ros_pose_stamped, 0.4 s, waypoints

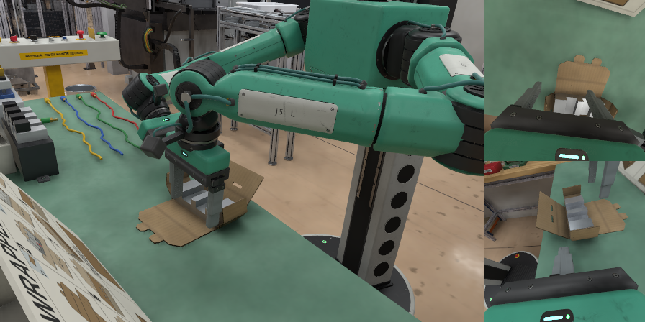R 590 142 40, -32 74 -59, 92 40 0, 0. L 624 348 62, 3 -7 -100, 38 -92 8, 91. Camera 759 894 416, -34 -84 -43, -93 35 5
right_pose: {position: {x: 0.5903, y: 0.1424, z: 0.0396}, orientation: {x: -0.491, y: -0.744, z: -0.248, w: 0.379}}
right_gripper: {position: 0.0000}
left_pose: {position: {x: 0.6243, y: 0.3483, z: 0.0625}, orientation: {x: 0.980, y: 0.197, z: 0.009, w: 0.040}}
left_gripper: {position: 0.0909}

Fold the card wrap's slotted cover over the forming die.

right_pose: {position: {x: 0.6213, y: 0.1597, z: 0.0376}, orientation: {x: -0.491, y: -0.745, z: -0.248, w: 0.378}}
left_pose: {position: {x: 0.5895, y: 0.3414, z: 0.0584}, orientation: {x: 0.979, y: 0.198, z: 0.008, w: 0.040}}
left_gripper: {position: 0.0908}
